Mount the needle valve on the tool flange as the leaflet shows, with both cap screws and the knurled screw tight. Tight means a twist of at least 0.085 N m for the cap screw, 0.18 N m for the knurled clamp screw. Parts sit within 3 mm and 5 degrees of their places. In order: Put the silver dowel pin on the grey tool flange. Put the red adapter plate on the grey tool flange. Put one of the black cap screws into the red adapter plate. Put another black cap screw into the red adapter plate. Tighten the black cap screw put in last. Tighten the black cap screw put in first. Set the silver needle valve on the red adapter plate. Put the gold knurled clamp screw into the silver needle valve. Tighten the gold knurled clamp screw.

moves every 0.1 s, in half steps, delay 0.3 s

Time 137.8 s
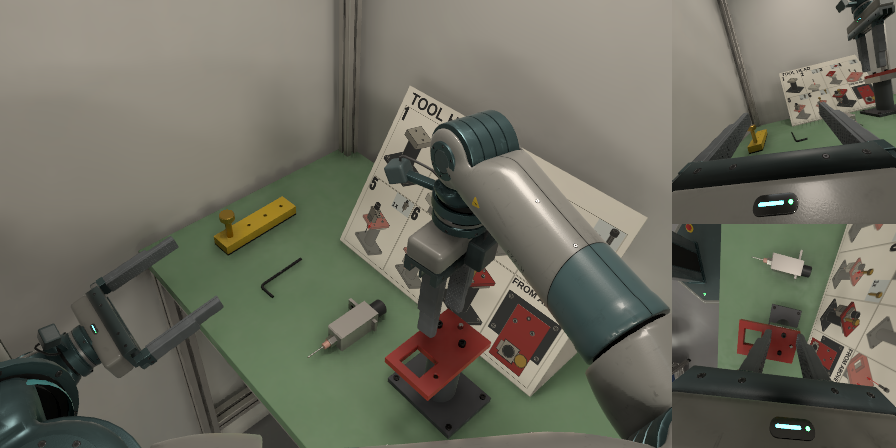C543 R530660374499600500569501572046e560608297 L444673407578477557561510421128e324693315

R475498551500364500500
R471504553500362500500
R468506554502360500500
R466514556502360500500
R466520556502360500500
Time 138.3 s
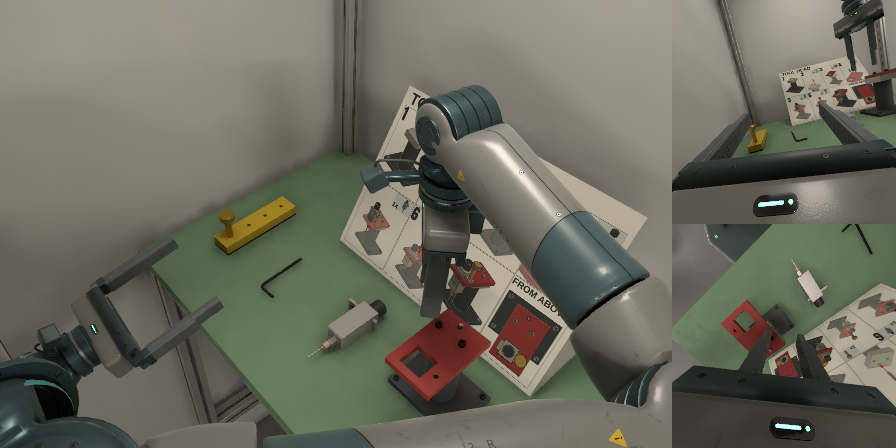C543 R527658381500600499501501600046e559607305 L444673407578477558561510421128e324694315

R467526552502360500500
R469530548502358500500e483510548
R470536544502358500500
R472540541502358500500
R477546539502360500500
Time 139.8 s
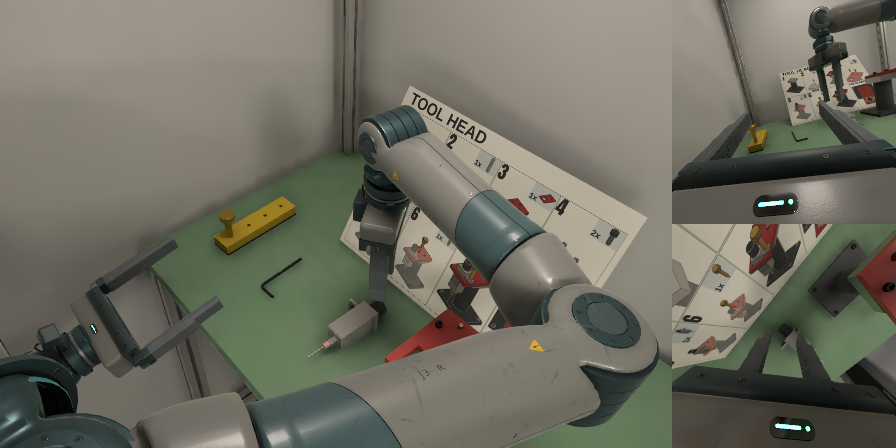C543 R514681405500600499481499402046e551617329 L444673407578477558561510421128e324693315

R498518500500428500500
R498510500500460500500
hold
hold
hold
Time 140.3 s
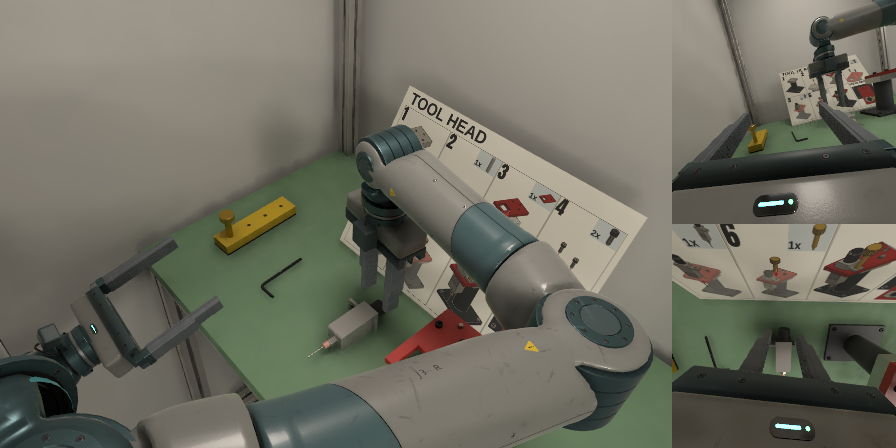C543 R513687405500600499558500418046e550618329 L444673407578477558561510421128e324693315

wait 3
R498496500
hold
hold
R498512500502498498500
R498526498
R499538496
R499538496
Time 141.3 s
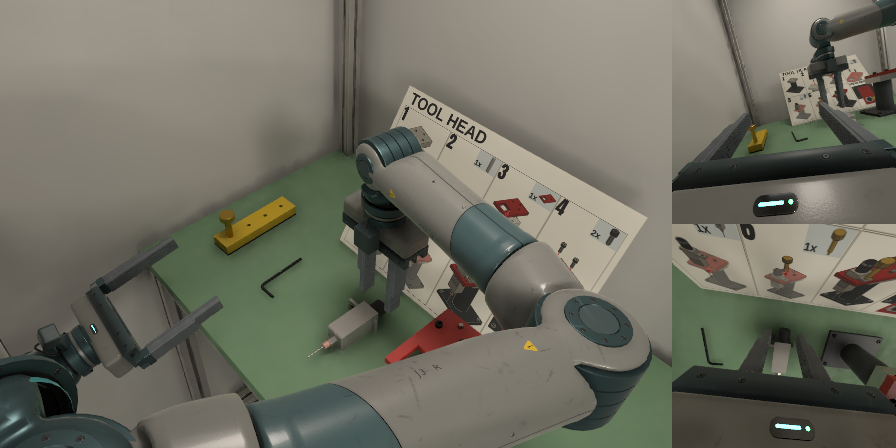C543 R513688405500600499564500423046e550618329 L444673407578477557561510421128e324693315

R498532498
R498524498
R498514500
hold
hold
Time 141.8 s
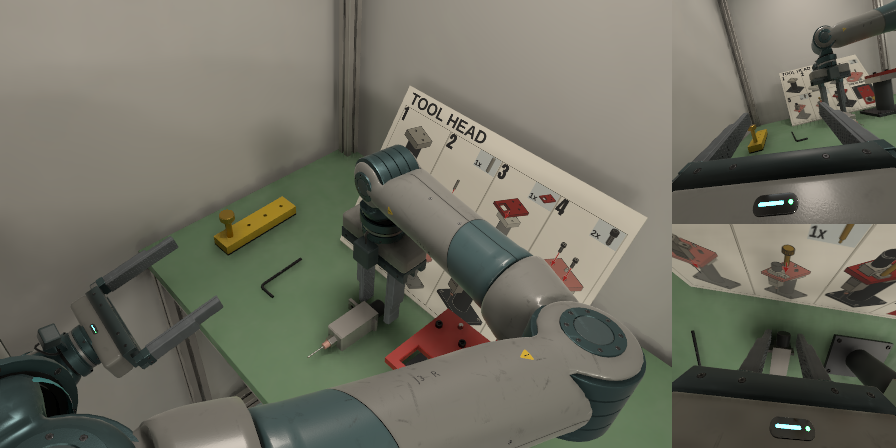C543 R514695405500600500565500424046e550622329 L444673407578477558561510421128e324693315

hold
hold
R498500500
R498502502500502502500
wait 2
R498500500
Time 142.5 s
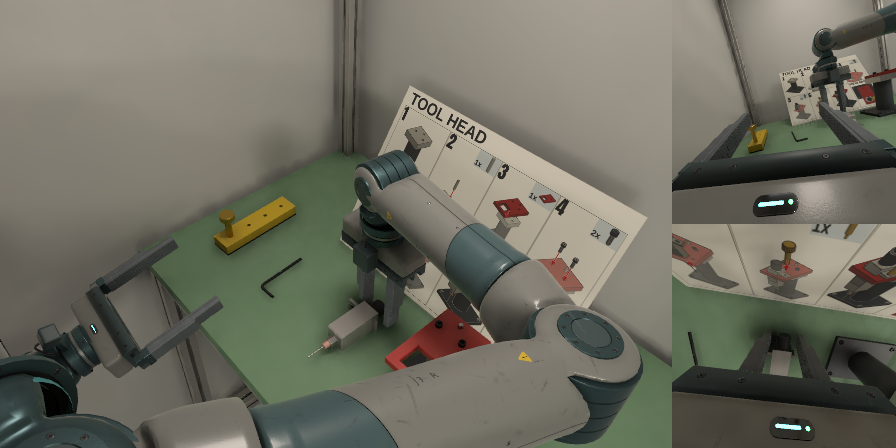C543 R514696405500600500565500424046e550623329 L444673407578477557561510421128e324693315

hold
hold
R498498500500500500460
R498498500500500500460
R498498500500500500465
hold
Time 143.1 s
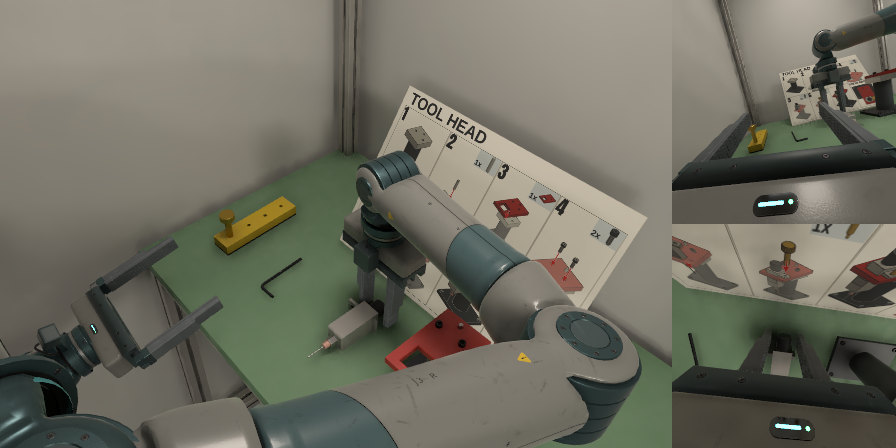C543 R513697405500600500564500423046e549623329 L444673407578477558561510421128e324693315

R498486498
R499464496500502500500e506476501
R500438488500514500500
R502418474500532500500
R505404460500560500500
R509398451500590500500
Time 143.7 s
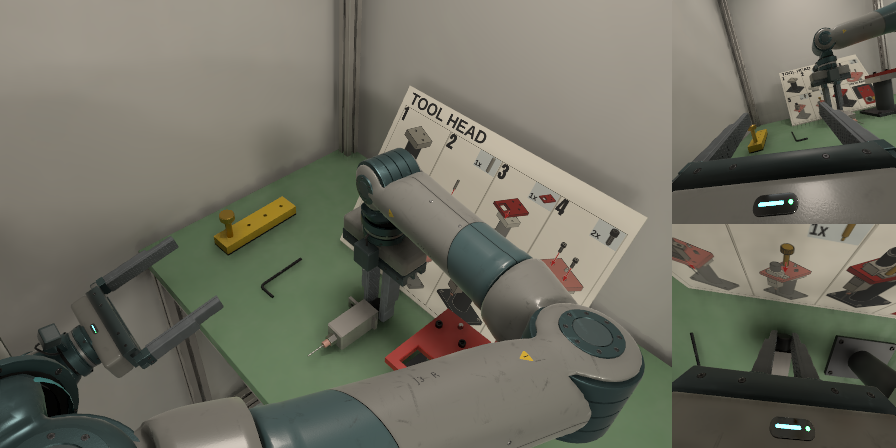C543 R514695405500600500564500423025e550622329 L444673407578477558561510421128e324693315

R512394443498612500500
R513390437498626502500
R511390435498632502500
R509394437498634502500e519446452
R507398436498636502500e517444452
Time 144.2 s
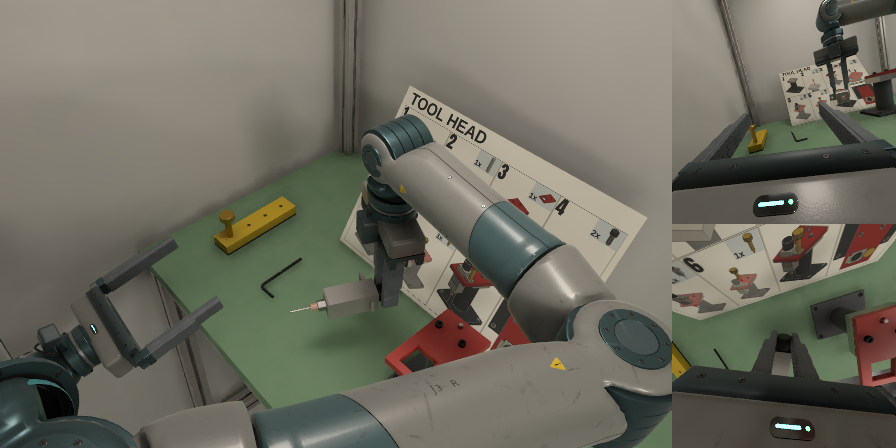C543 R515676397500600501516501401025e554614322 L444673407578477557561510421128e324694315

R504398438498636502500e514444454
R505400436500636500500e513444449 Le502502502
R509398435500636500500e512442445
R513398433500636500500e510442441
R511400433500636502500e506442442
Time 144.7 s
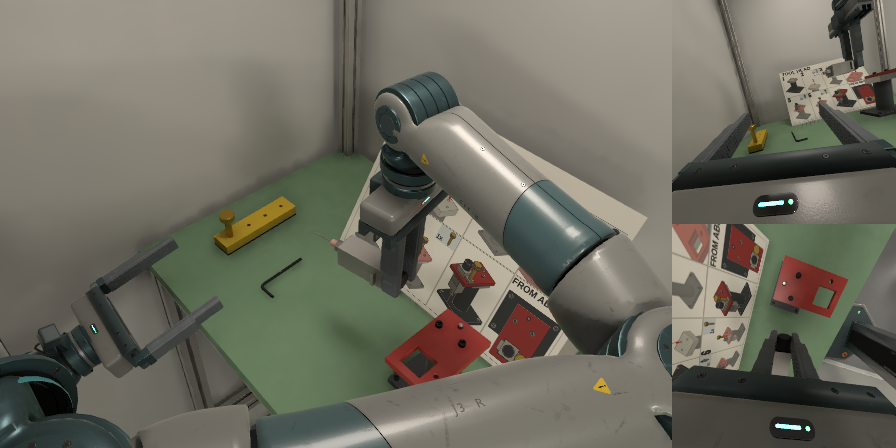C543 R518655384500600500430500429025e558603312 L444673407578477557561510421128e324693315

R509404435500634502500e504442440
R505410434500634502500e502444442
R502418438500626500500e498436437
R504434444500614500500e494434437
R504458454500590500500e495452445
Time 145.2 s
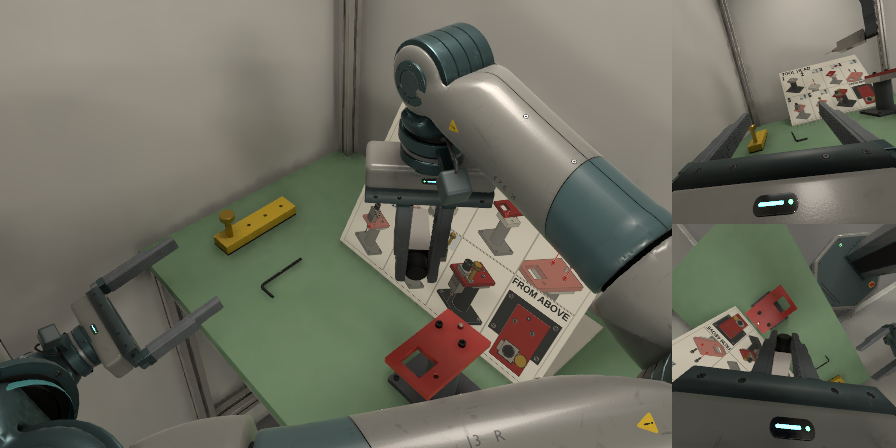C543 R520636371500600500401500516025e560591300 L444673407578477557561510421128e324694315

R502486468500560500500e497478461
R500504482500532500500e501498476
hold
hold
hold
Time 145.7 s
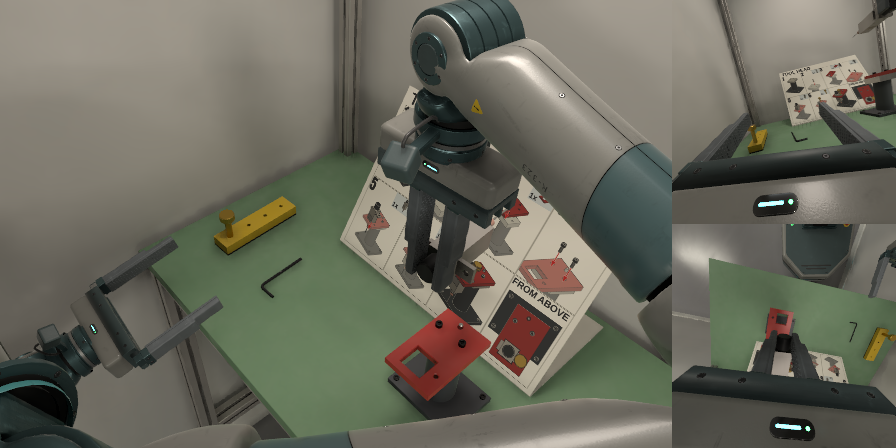C543 R521626361499600500433500574025e559581289 L444673407578477557561510421128e324693315

hold
hold
hold
R498496500500500498506
hold
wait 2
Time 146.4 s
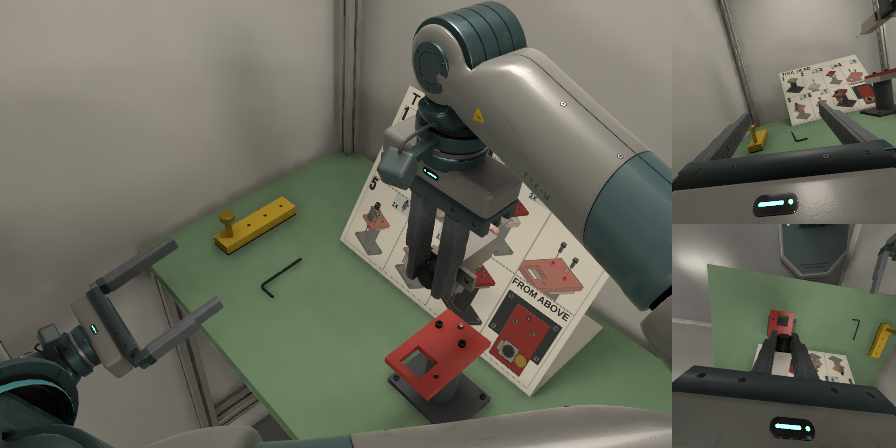C543 R522628360499600500435500576025e559581288 L444673407578477557561510421128e324693315

R496496499
hold
hold
R497506495502494500490
R497516494502486498500
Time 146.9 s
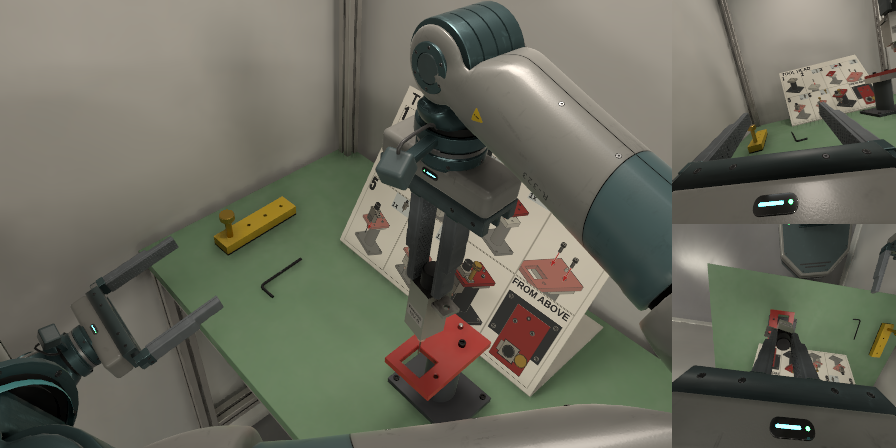C543 R522628360500600500435500576025e559581288 L444673407578477558561510421128e324693315

R497532492502480498500
R497544494503476496500
R497554495502476498500
R497556495502478498500
R497548495502484498500
R496536497502490498500
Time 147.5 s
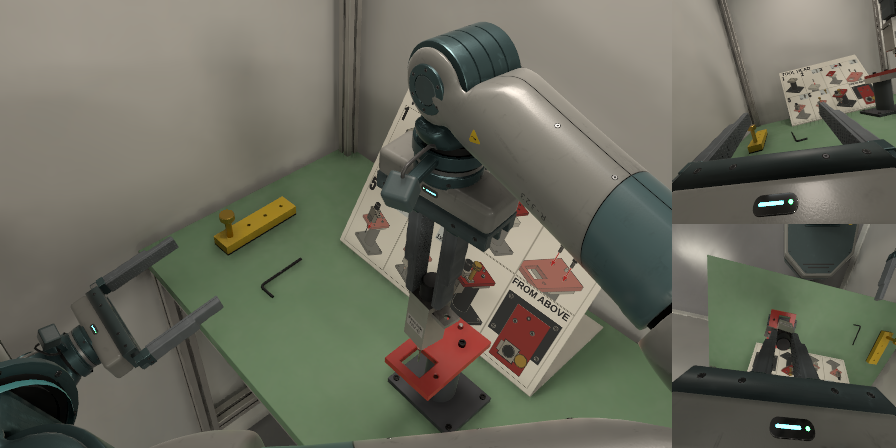C543 R522634359501600501427500569025e560585286 L444673407578477557561510421128e324693315

R496520499
R496508499
hold
R498498500
hold
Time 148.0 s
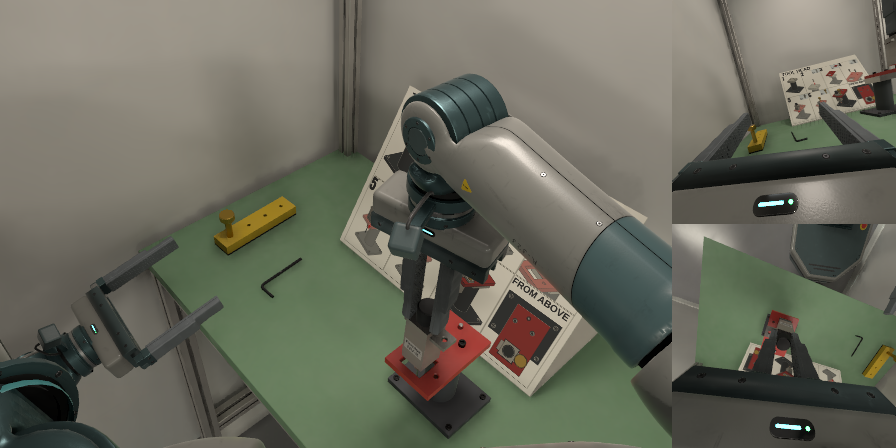C543 R522642359501600503421499562025e560589284 L444673407578477557561510421128e324693315

hold
R496500499496498501500
R496504499494496503500
R496512499494496503500
R498518500
R498514498
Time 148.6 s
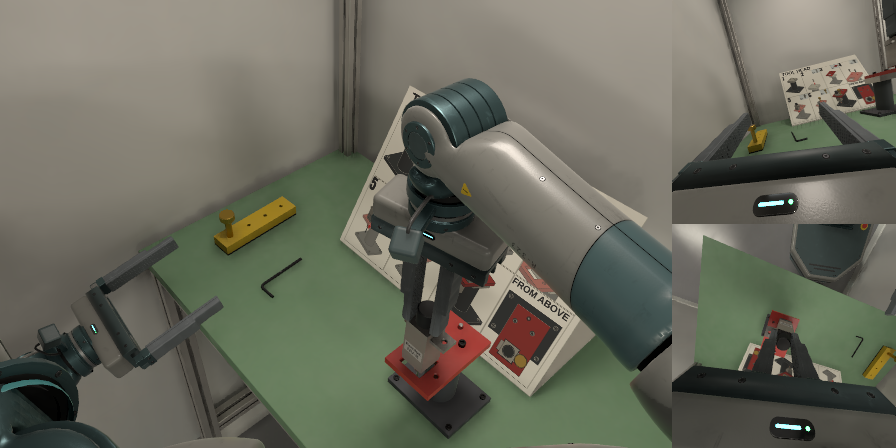C543 R522643359501600502421500562025e560590284 L444673407578477557561510421128e324693315

hold
hold
hold
R492518497496500499500
R490540497e501512508
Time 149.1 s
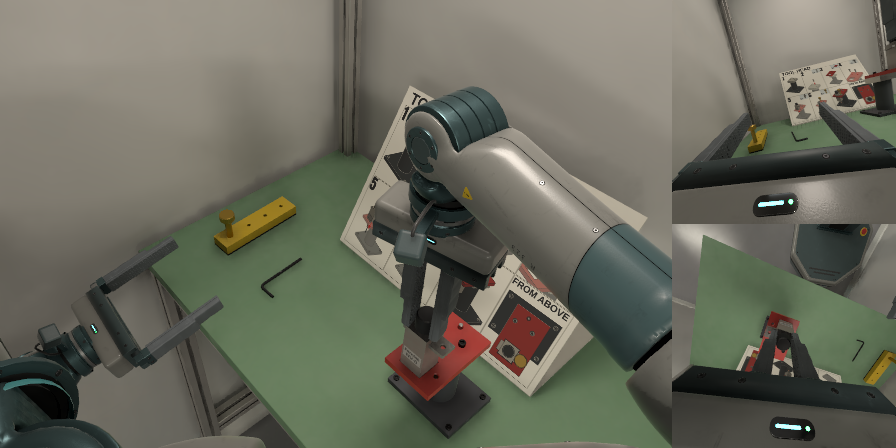C543 R522646359500600500420499560025e561591285 L444673407578477558561510421128e324693315

R490556497
R492556499
R494548497498500502500
R494538497
R496530497
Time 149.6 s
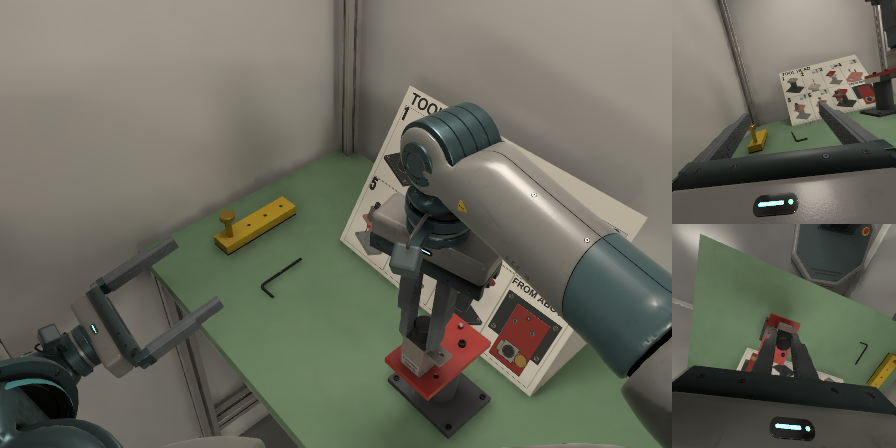C543 R521651359500600499420501560025e561593285 L444673407578477557561510421128e324693315

R496522497
R496512497
hold
hold
hold
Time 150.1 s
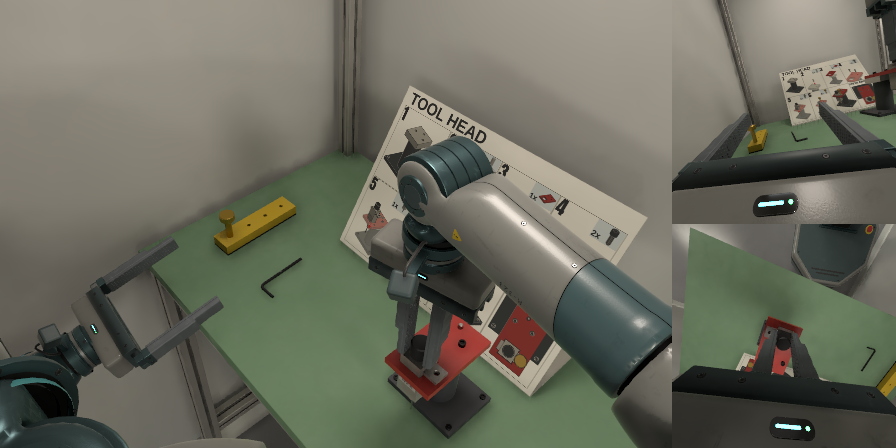C543 R521660359500600499420501560025e561597285 L444673407578477558561510421128e324693315

R496506497498500502515
hold
hold
hold
R496486499
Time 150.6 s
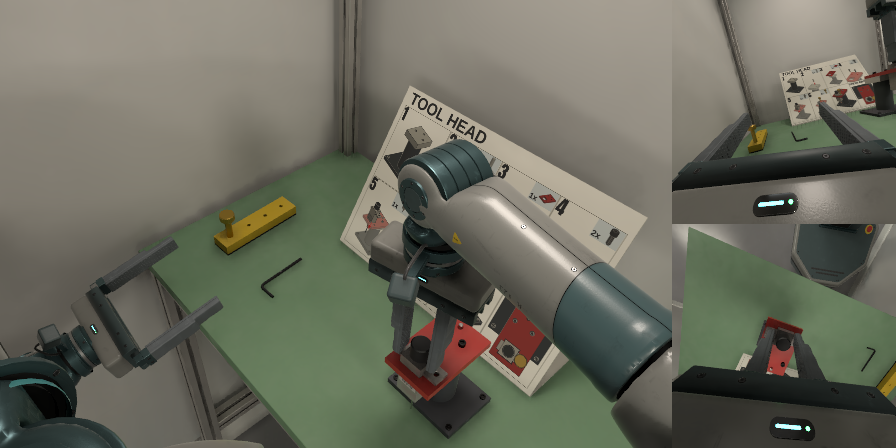C543 R521660359499600499420500561040e561598285 L444673407578477558561510421128e324693315

R496466501
R493438505500496498500
R487414508500488498500
R473404523500474498500e497448540
R456406542500454500500
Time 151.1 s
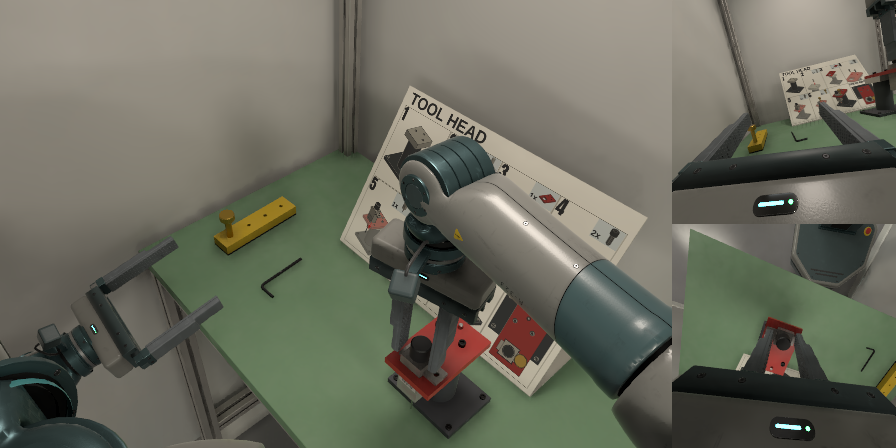C543 R521658359499600498420500561040e561597285 L444673407578477557561510421128e324693315

R440422567500436500500
R426444587498420500500
R418472598498412500500
R415494604500408500500
R415512604500406500500e461506636
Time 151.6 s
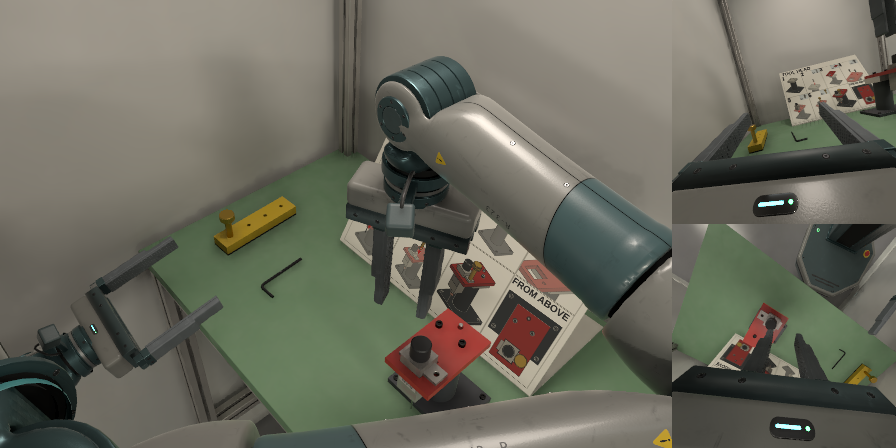C543 R514641366500600499407501537040e560588295 L444673407578477558561510421128e324693315

R414522601502406500500e456512629
R412528601502406500500
R412532599502406500500
R414538601502406500500
R413544603502406500500
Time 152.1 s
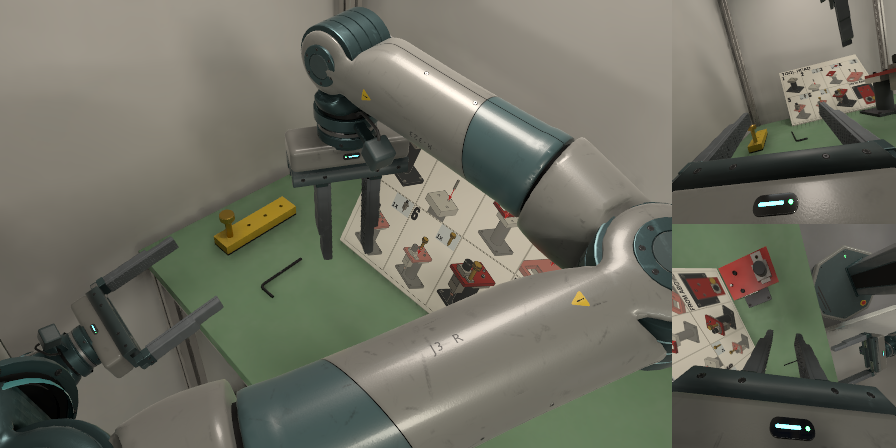C543 R496642389501600498406501467040e551588329 L444673407578477558561510421128e324693315

R411548605502406502500
R413550603502406500500
R414552599502406500500
R416552596502406500500
R417556592502406500500
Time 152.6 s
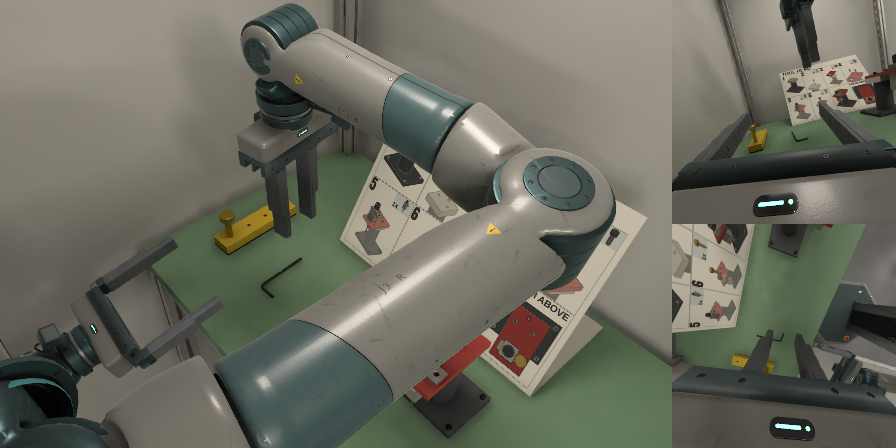C543 R481650408501600499441500419040e541593348 L444673407578477558561509421128e324693315

R417560592502406500500
R419562590502406500500
R421564590502406500500
R430562585502408500500
R439562577502412500500
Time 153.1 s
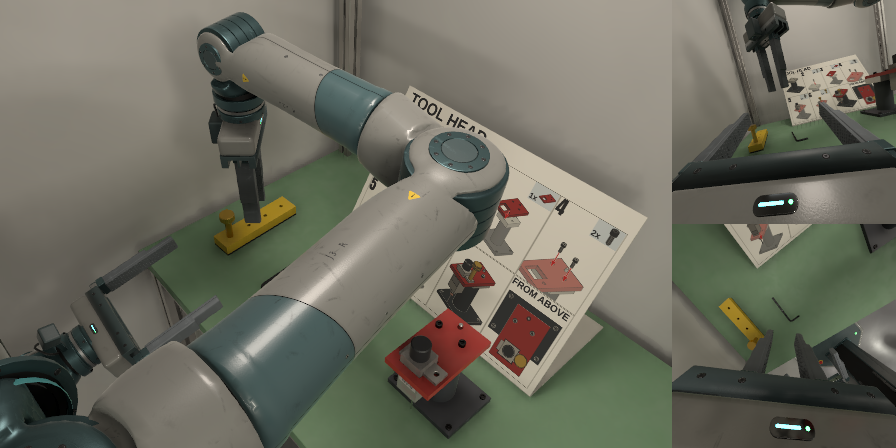C543 R464661428501600499503499400040e524600367 L443673407578477558561509421128e324693315

R453560560502426500500
R466552540504444501500
R479540521504464501500
R491522509502480500500
hold
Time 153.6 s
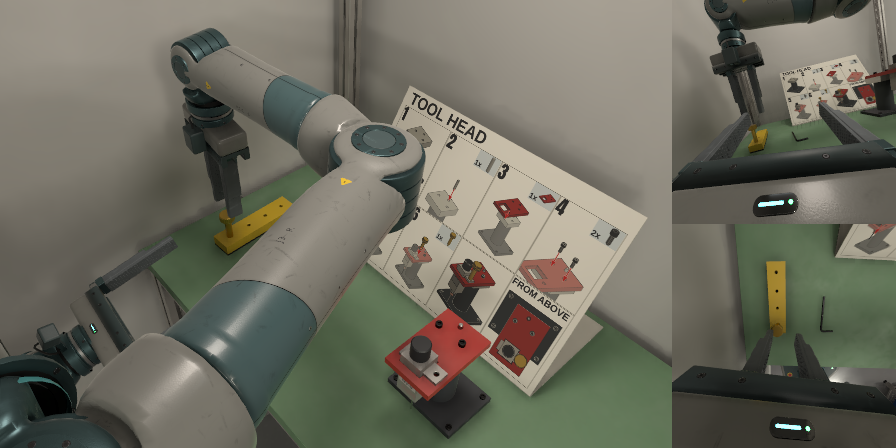C543 R450674444501600500559499420040e507607379 L443673407578477558561509421128e324693315

hold
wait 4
R503498496
hold
hold
hold
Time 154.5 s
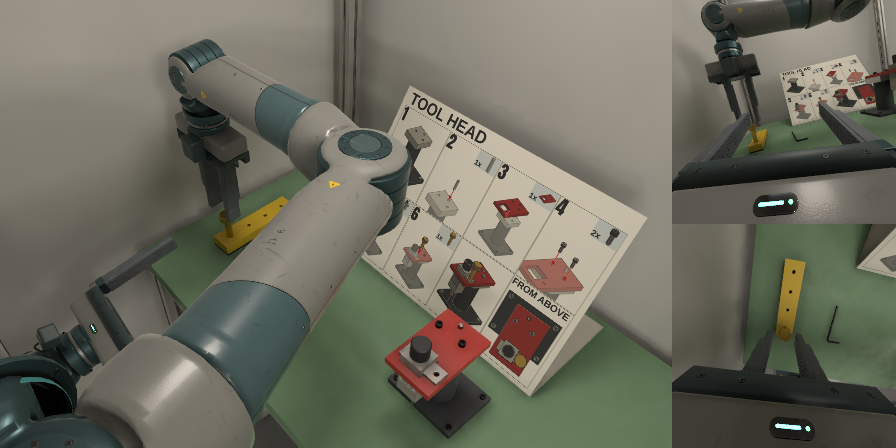C543 R449678446501600501569500428040e503609381 L443673407578477558561509421128e324693315

hold
R500510498
R502522498500502502500
R502528498
R502524498
R500516498
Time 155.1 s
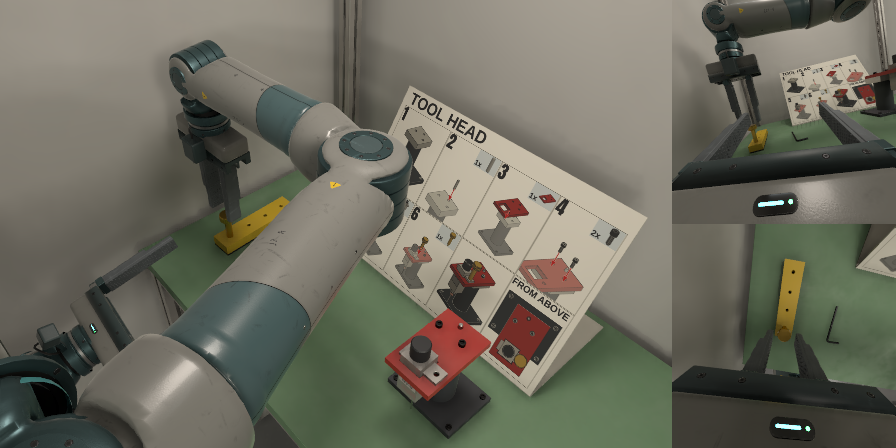C543 R449679446501600501569500427040e503610380 L443673407578477558561509421128e324693315

R500506498
hold
hold
R500498498500500500460
hold
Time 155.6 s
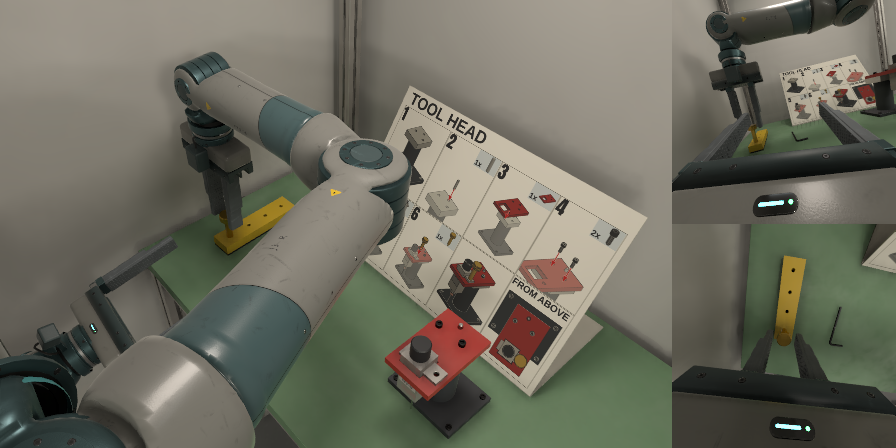C543 R449683446500600500568500427040e503613380 L443673407578477558561509421128e324693315

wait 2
R500494498
R500474498
R503448496500498500500
R508416487500494500500
R515392476500488500500
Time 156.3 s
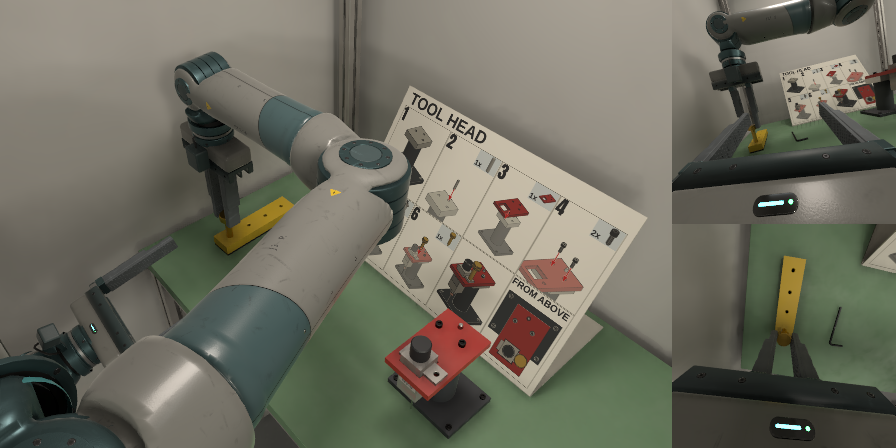C543 R449683446500600500568500427025e503613380 L443673407578477558561509421128e324693315

R532380460500482500500
R546378446500474500500
R560388433500470500500
R567398424498468500500
R572408415498466500500
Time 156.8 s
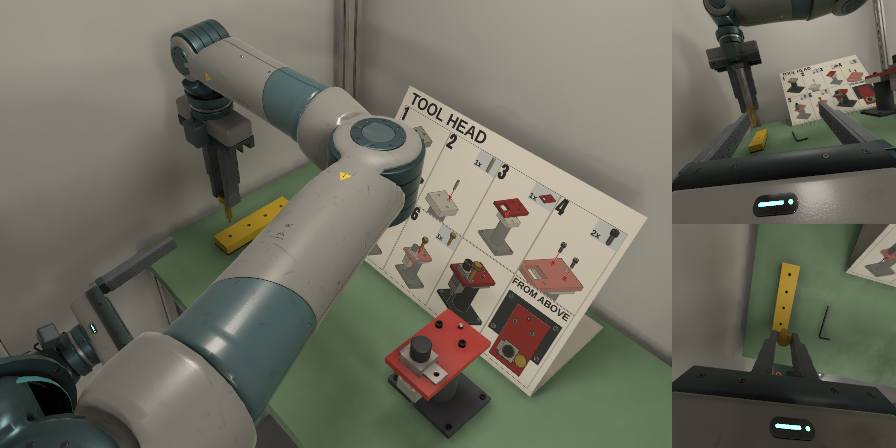C543 R451668443500600501572501431025e507603379 L443673407578477557561509421128e324693315

R575414407498466500500
R578422402498466500500
R580430400498466500500e583440410
R584436398498466500500e580440402
R589438397498466500500e579448396
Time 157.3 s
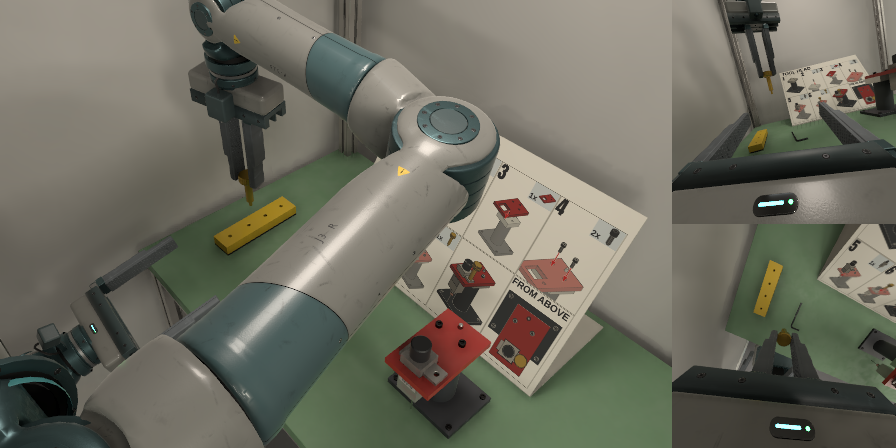C543 R465647429500600501586501448025e523592367 L443673407578477557561509421128e324693315

R589446395498466500500e575466391
R591450393498466500500e570458382
R593458392498466500500e565462376
R594460390498466500500e562474371
R592466385498466500500e558494371
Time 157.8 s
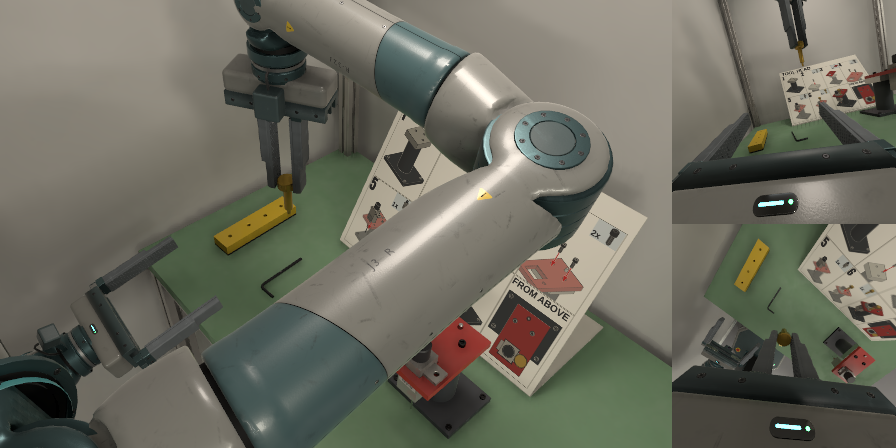C543 R482634409500600501595501470025e539582348 L443673407578477557561510421128e324693315

R592470385498466500500e552506370
R592480387498466500500e546516369
R591490391498466500500e540524370
R589504393498466500500e534532369
R587518395498466498500e528538369
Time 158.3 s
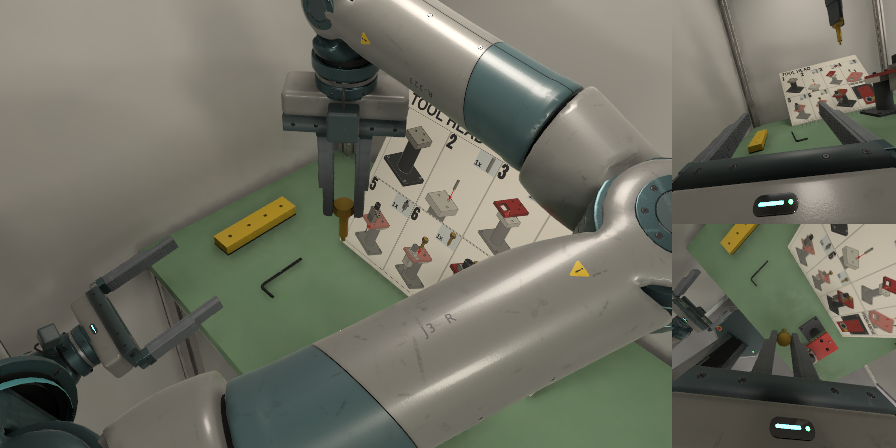C543 R501627387499600501600501493025e552578321 L444673407579477557561510421128e324693315

R578544398498466498500e521550372
R569572406498468498500e514558379
R550592426498470500500e510562400 Le502498500
R533602450498474500500e506560426
R516590472500482500500e502548454
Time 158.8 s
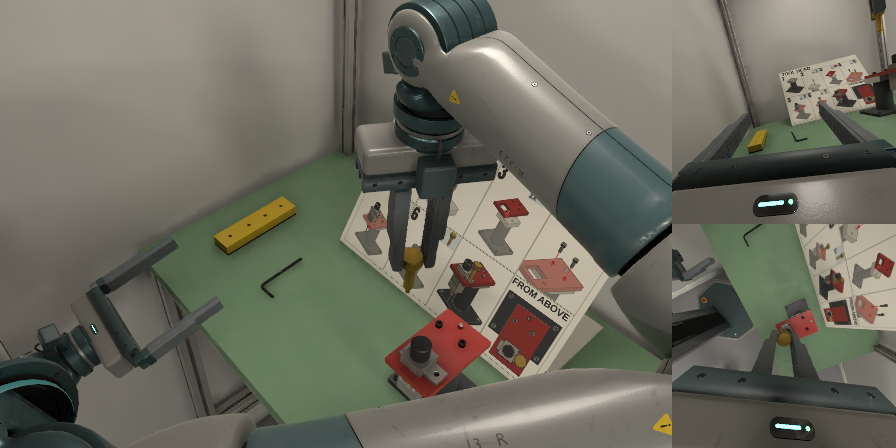C543 R519628365500600501598500517025e559584294 L444673407579477557561510421128e324694315

R506572485500490498500
R501542494
R499518496500498498500
hold
hold
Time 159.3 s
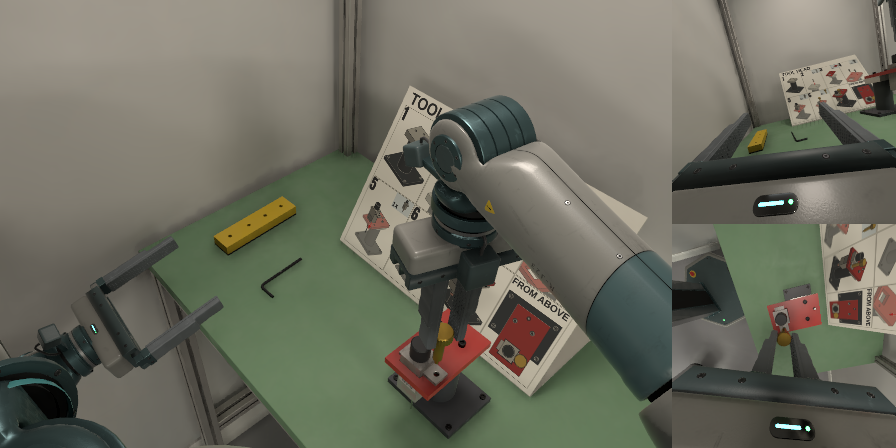C543 R527647355499600500594500533025e561595279 L444673407578477557561510421128e324693315

hold
hold
hold
R494498503
hold
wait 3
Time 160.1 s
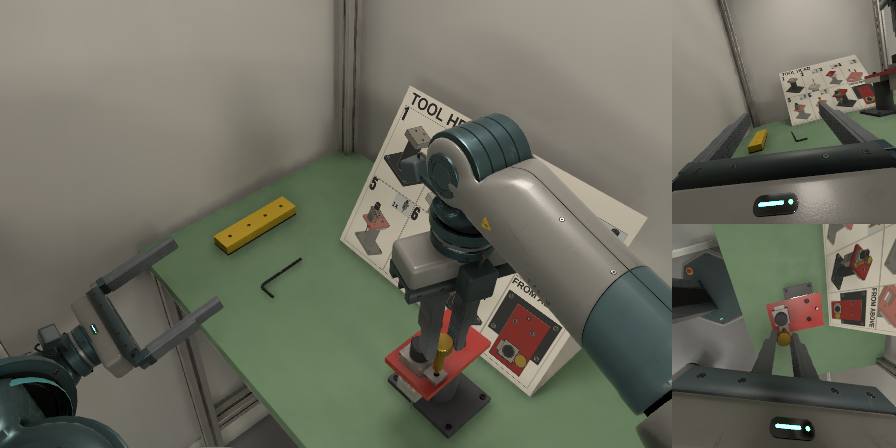C543 R527649355500600500594500534025e561596279 L444673407578477557561510421128e324693315

R500496500
R504494499500500502500
hold
hold
hold
hold
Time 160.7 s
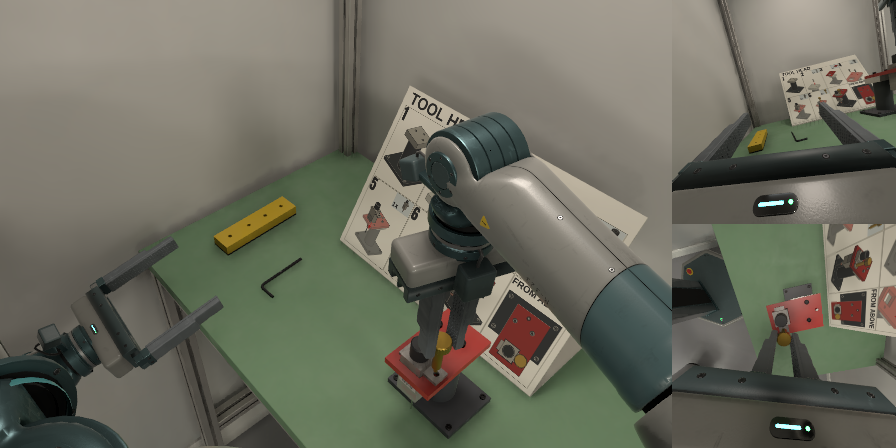C543 R527649355500600500594500534025e561597279 L444673407578477557561510421128e324693315

R498500502500500498500
R500502502
R500508502
R500512502
hold
R498504500
